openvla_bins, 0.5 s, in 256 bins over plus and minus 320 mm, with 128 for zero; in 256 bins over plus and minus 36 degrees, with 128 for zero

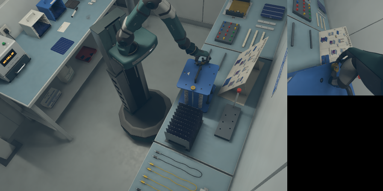R 398 -207 1607, 21 72 66, 97 -24 -5, 12, tips 15 28 107, 18 64 108, 7 45 63. Base. Camera 1564, -16 -51 -85

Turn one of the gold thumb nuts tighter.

128 128 129 168 145 163 0 128 128 128 128 128 128 128 128 128 128 128 128
